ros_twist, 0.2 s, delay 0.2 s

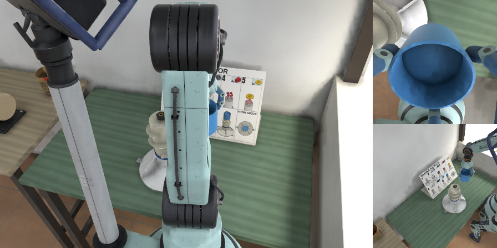R 318 68 322, 0 -1 -100, -32 -95 1, 87, tips 0 -55 146, 43 24 146, -44 25 146. Base. Camera -386 -148 976, 67 26 -69, 30 -95 -7

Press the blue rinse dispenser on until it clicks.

twist: {linear: {x: -0.010, y: 0.218, z: 0.100}, angular: {x: 0.00, y: 0.00, z: 0.00}}
gripper: {position: 0.073}
thumb: {thumb_x: 0.000, thumb_y: 0.000, thumb_z: 0.000}
index: {index_x: 0.000, index_y: 0.000, index_z: 0.000}
middle: {middle_x: 0.000, middle_y: 0.000, middle_z: 0.000}
cmd_vel: {linear: {x: 0.000, y: 0.000}, angular: {z: 0.00}}
